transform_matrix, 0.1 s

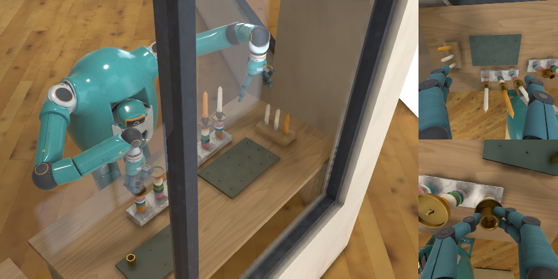R 371 -155 171, 0 0 -100, 29 -96 0, 20, tips 0 -19 145, 12 18 146, -12 18 146. L 445 367 394, 0 0 -100, 0 -100 0, 126, tips 0 75 145, 12 -74 147, -12 -74 147. Base. Camera 1395 -740 1432, -55 50 -67, 67 74 1
right matrix: 0.957 0.291 0.000 0.371 0.291 -0.957 0.001 -0.155 0.000 -0.001 -1.000 0.171; gripper: 0.020; thumb: 0.000 -0.019 0.145; index: 0.012 0.018 0.146; middle: -0.012 0.018 0.146
left matrix: 1.000 0.000 -0.001 0.445 0.000 -1.000 -0.003 0.367 -0.001 0.003 -1.000 0.394; gripper: 0.126; thumb: 0.000 0.075 0.145; index: 0.012 -0.074 0.147; middle: -0.012 -0.074 0.147
base: 0.000 0.000 0.000

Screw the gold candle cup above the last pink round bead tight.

right matrix: 0.956 0.292 0.000 0.371 0.292 -0.956 0.001 -0.155 0.001 -0.001 -1.000 0.171; gripper: 0.022; thumb: 0.000 -0.022 0.145; index: 0.012 0.020 0.146; middle: -0.012 0.020 0.146
left matrix: 1.000 0.000 -0.001 0.445 0.000 -1.000 -0.002 0.367 -0.001 0.002 -1.000 0.394
